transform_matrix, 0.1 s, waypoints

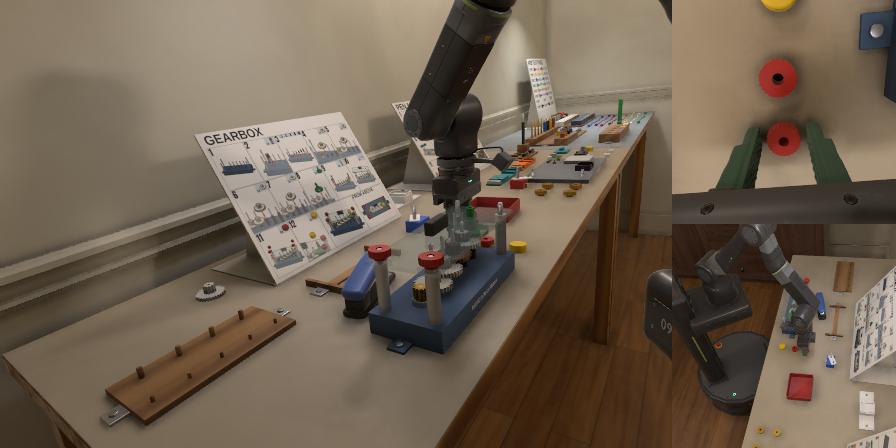R 318 -442 16, 0 0 -100, 54 84 0, 38. Base. Camera 437 336 287, 14 -95 -28, -99 -11 -12
matrix: -0.844 0.537 -0.001 0.318 0.537 0.844 -0.004 -0.442 -0.001 -0.004 -1.000 0.016; gripper: 0.038
base: 0.000 0.000 0.000

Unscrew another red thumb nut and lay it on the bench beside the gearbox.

matrix: -0.846 0.534 -0.001 0.319 0.534 0.846 -0.004 -0.440 -0.001 -0.004 -1.000 0.046
base: 0.001 0.001 0.000
